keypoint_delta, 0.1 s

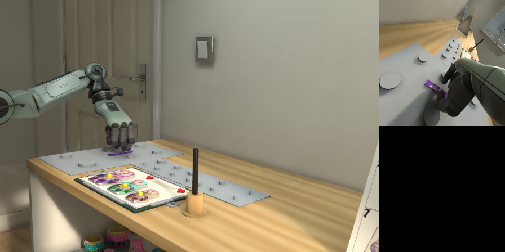R -218 324 1311, -1 100 2, 69 2 -73, 11, tips 22 35 128, 24 78 130, 8 52 89, -13 49 79. Camera 1140, 0 18 98, 100 -3 0

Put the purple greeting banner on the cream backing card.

R501506499499500502499500502t500500500i500500500m499500500r500500500
